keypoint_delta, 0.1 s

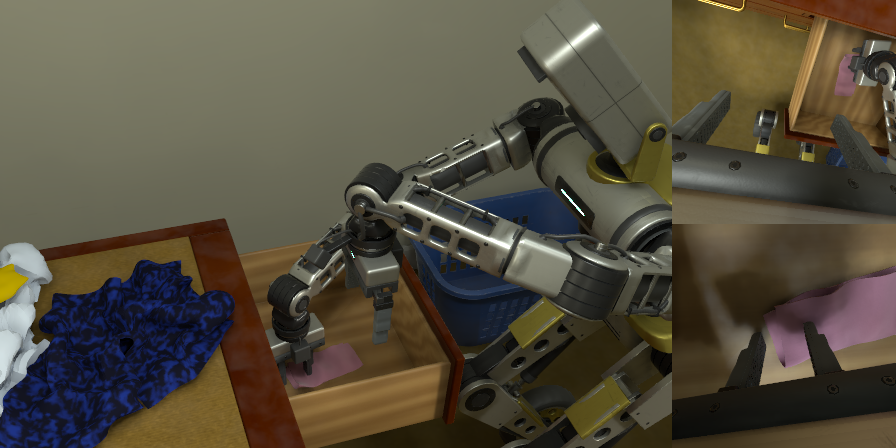R -47 1235 1091, 4 100 3, 89 -5 46, 43. L 66 862 890, 0 100 0, -31 0 95, 110. Camera 1802, 2 62 78, 100 -3 0

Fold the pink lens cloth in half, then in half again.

R500503500500500500500500500 L500500500
